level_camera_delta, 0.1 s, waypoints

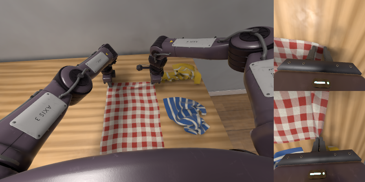R 97 626 465, -1 99 12, -8 -12 99, 2. L -174 678 490, -1 100 -1, -8 0 100, 28. Base. Head -6 57. Camera 1511, 0 84 54, 100 0 0

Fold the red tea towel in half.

R499500500499500499502 L500502500500500500495 B500500500
